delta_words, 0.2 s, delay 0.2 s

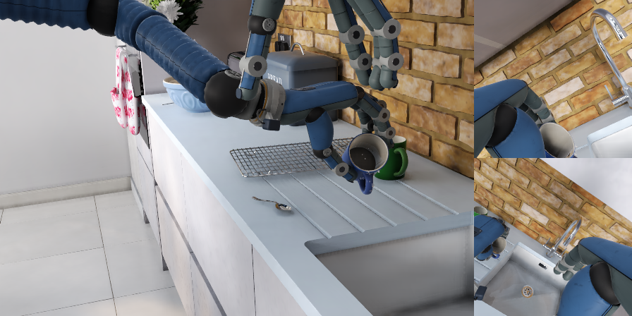R 95 138 827, 0 100 0, 96 0 28, 154, tips 26 -17 196, 37 167 198, 7 168 200, -22 168 194. L 235 347 1129, 53 83 17, -75 55 -36, 70, tips 25 -26 198, 37 -121 200, 7 -123 200, -22 -117 193. Camera 496, -2 29 96, 100 6 0

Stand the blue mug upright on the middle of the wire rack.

R right 0 tipaway 0t500500500 L left 18 up 6 away 113 tipnear 18 ccw 6 tipright 5 close 15t501477496i500515498m500507499r500501499
